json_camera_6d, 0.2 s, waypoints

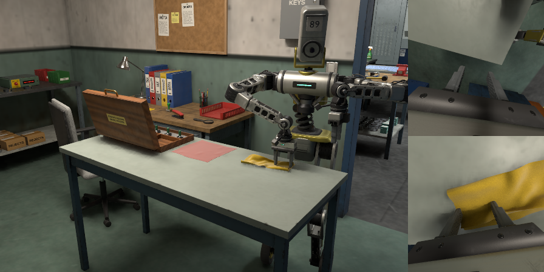R 388 136 1751, 1 95 30, -86 -14 48, 64. L 561 11 1520, 2 96 29, 59 -25 77, 49. Base. Camera 680, -1 -95 -30
{"right": {"position": [0.388, 0.136, 1.751], "rotation": [-0.503, 0.269, -0.821, -0.864, -0.143, 0.483], "gripper": 0.064}, "left": {"position": [0.561, 0.011, 1.520], "rotation": [-0.810, -0.158, 0.565, 0.586, -0.249, 0.771], "gripper": 0.049}, "base": [0.000, 0.000, 0.000]}

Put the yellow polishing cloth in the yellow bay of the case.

{"right": {"position": [0.388, 0.140, 1.752], "rotation": [-0.503, 0.269, -0.821, -0.864, -0.143, 0.482], "gripper": 0.064}, "left": {"position": [0.561, 0.011, 1.521], "rotation": [-0.810, -0.158, 0.565, 0.586, -0.249, 0.771], "gripper": 0.049}, "base": [0.000, 0.000, 0.000]}
